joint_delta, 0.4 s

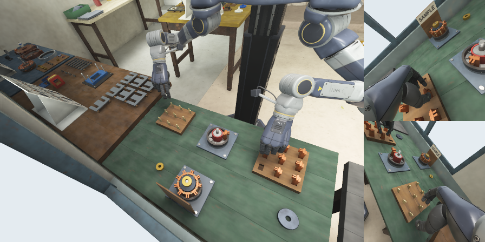R joints 103 58 -77 127 79 -82 -13, 345 -296 929, 0 0 -100, 87 50 0, 52, tips 15 14 124, 24 81 126, 6 80 125, -10 40 66, -21 39 59. L joints 66 55 -94 127 28 -86 53, 417 182 870, 0 0 -100, -100 0 0, 9, tips 15 -30 124, 15 -64 126, 6 -44 74, -10 -40 66, -21 -39 59. Torso joints 529. Base. Camera 780 165 1441, -46 -45 -77, -53 83 -17

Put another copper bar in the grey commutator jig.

R500500500500500500500499t500501500r500500500l500500499 L513489475491480519497501t500500500i500500500m500500500r500500500l500500500 B500500500
